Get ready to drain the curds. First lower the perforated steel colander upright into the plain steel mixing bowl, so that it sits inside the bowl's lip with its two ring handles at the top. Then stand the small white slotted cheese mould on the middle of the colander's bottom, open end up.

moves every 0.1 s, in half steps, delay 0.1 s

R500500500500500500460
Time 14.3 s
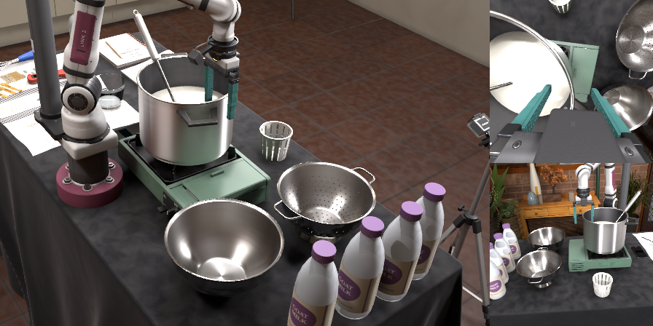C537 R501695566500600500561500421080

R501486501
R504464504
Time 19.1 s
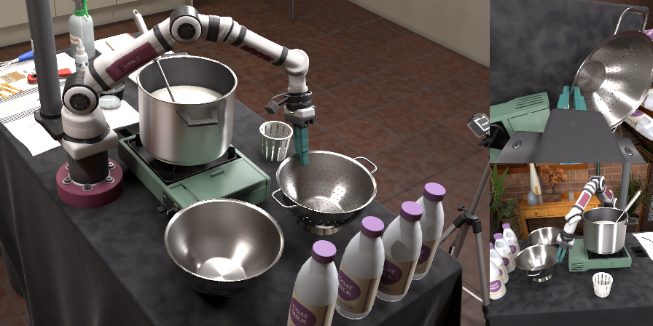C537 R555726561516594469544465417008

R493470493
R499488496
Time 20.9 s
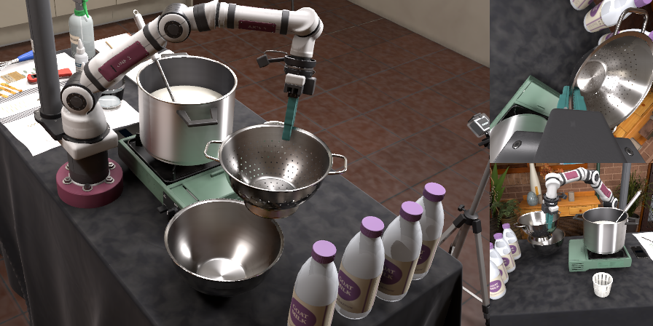C537 R538692534491594467471466411008

R464510432497538500500
R464512432499538501500
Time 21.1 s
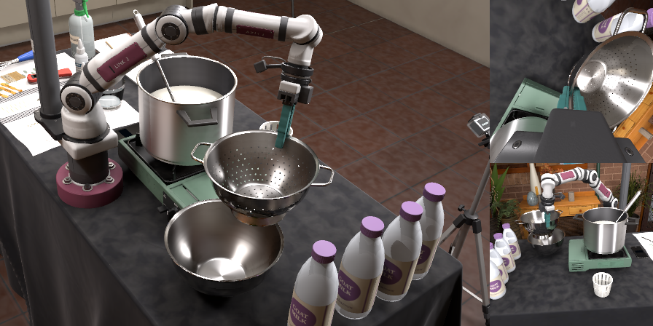C537 R535694527486594469459466415008

R467514435499534501500
R470514441497530500500
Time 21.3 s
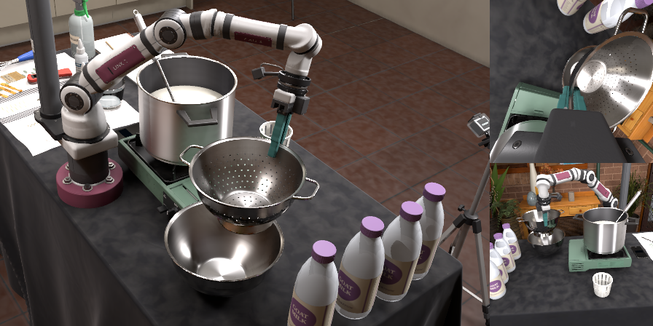C537 R531695520482594472447467422008

R476510457496522501500
R484506474497512503500
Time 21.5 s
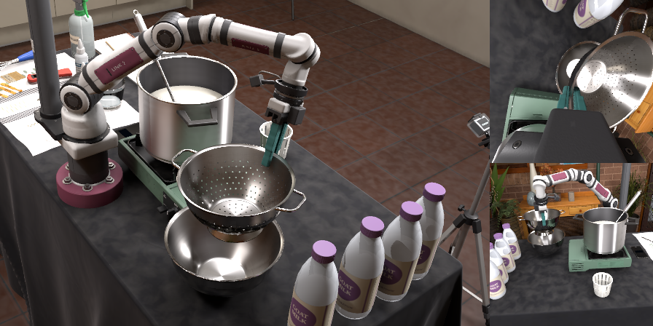C537 R528697514480594474439467428008

R492502486497506503500
R495500491
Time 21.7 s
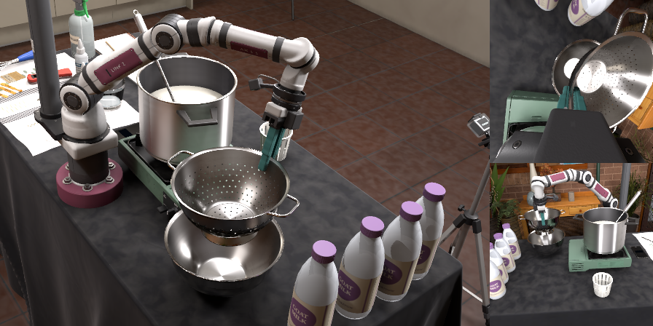C537 R526698512479594474437467430008

hold
hold
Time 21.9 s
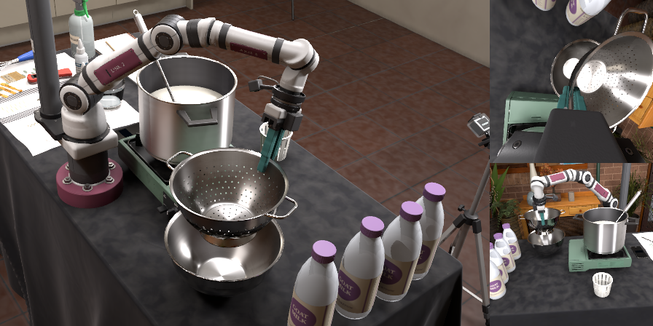C537 R526698511478594474436466431008

hold
R497522500498500504500
R494548500497500506500
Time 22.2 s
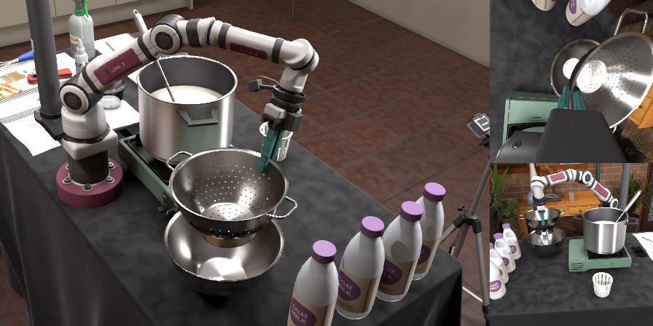C537 R526698511478594474436466431008

R492576500497500506500
R492594500497500506500
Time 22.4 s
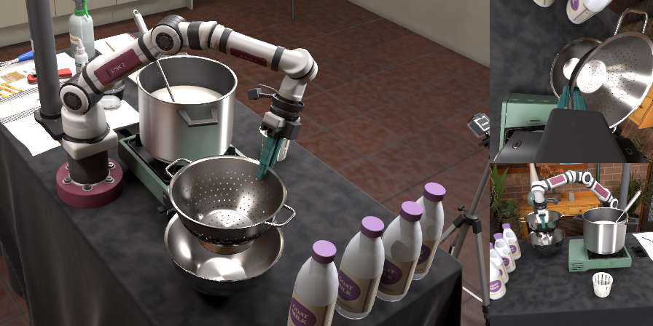C537 R526705511477594474437465431008

R492600500498502507500
R494592500
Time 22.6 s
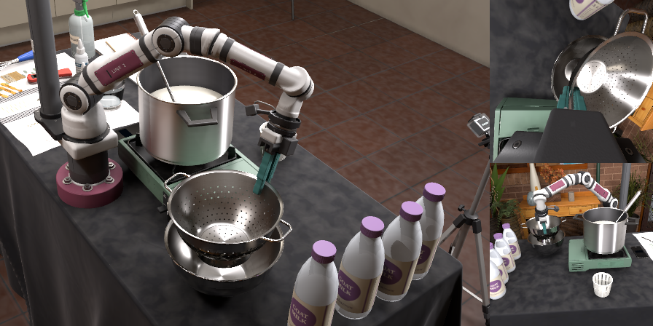C537 R525715511476593474437465431008

R497572500
R497552500497500503500
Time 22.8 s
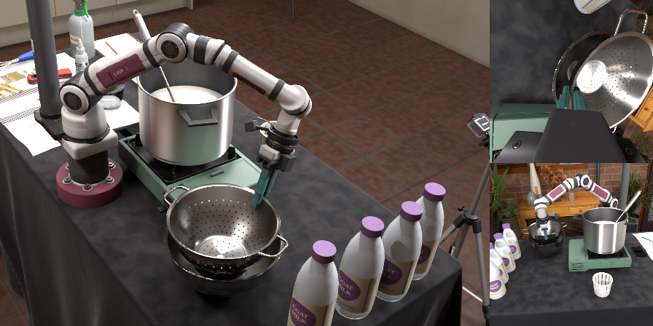C537 R525725511475593474437464431008

R497536500
R499528501
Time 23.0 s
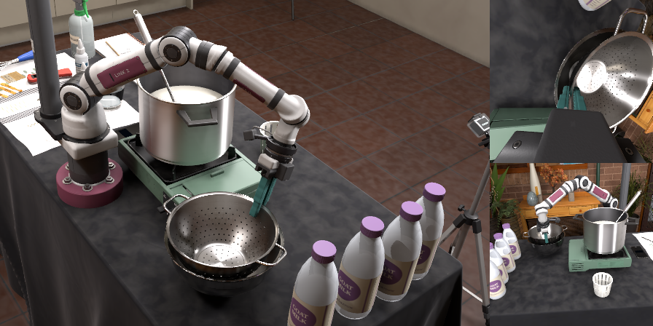C537 R524730511475593474437464431008

R499516501
R500504500
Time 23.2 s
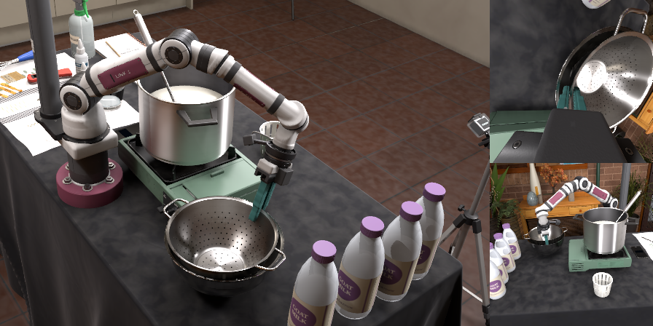C537 R524733511474593474438463431008

hold
hold
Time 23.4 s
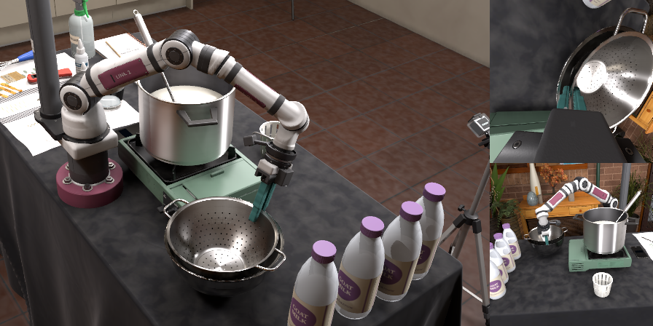C537 R524733511474593474438463431008

R499500499500500500510
R499502499500500500506
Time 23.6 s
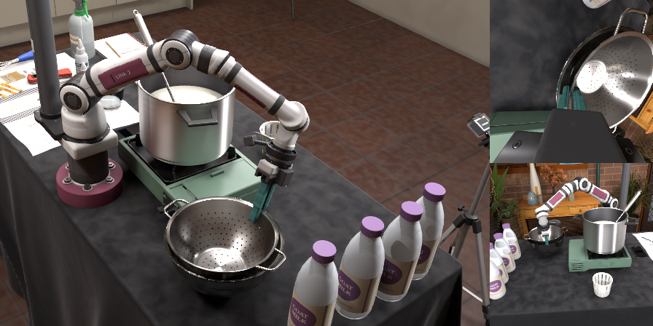C537 R524733511474593474438463431008

hold
hold
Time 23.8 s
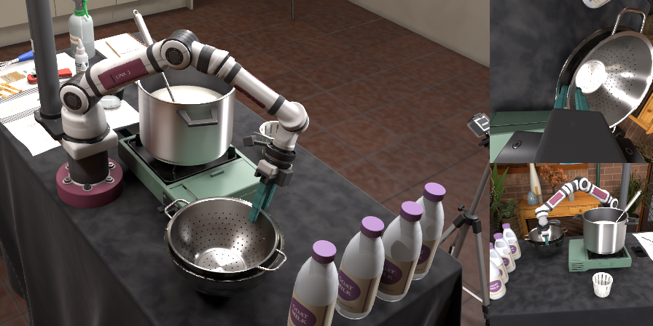C537 R524733511474593474437463431018

R500498500
R503486503
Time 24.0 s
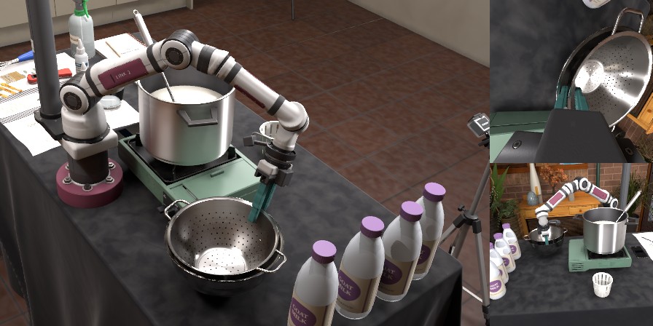C537 R524733511474593474438463431014

R508468509
R511450512
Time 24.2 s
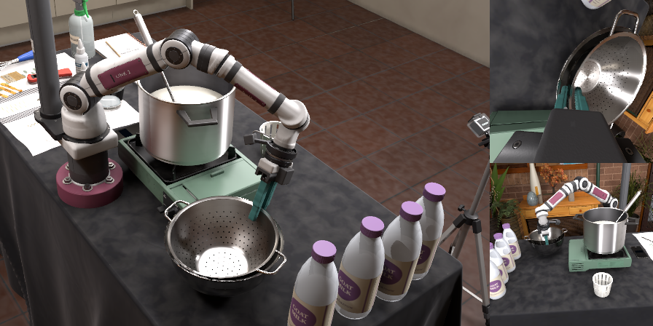C537 R525731512474593474438463431014

R512440513
R510440510
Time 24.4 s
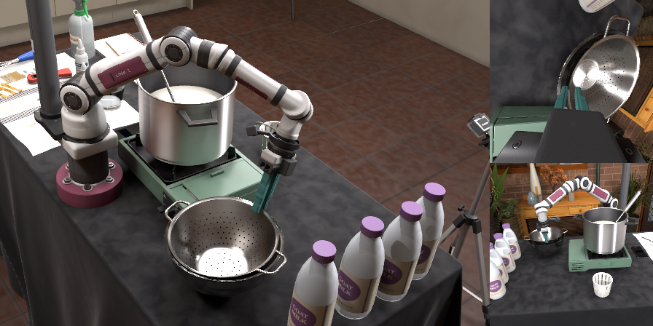C537 R526725513474593474438463431014

R507446507
R504460504
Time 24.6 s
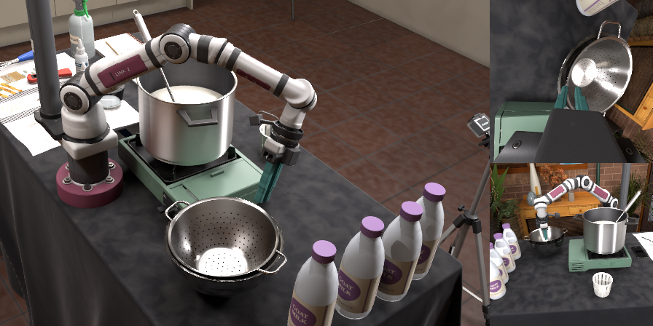C537 R527719514475593474438463431014

R500476503
R499488501
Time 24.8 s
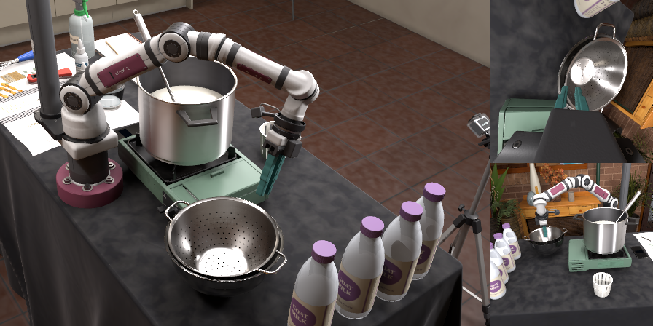C537 R527715514475593474438463431014

R500494500
R501496499
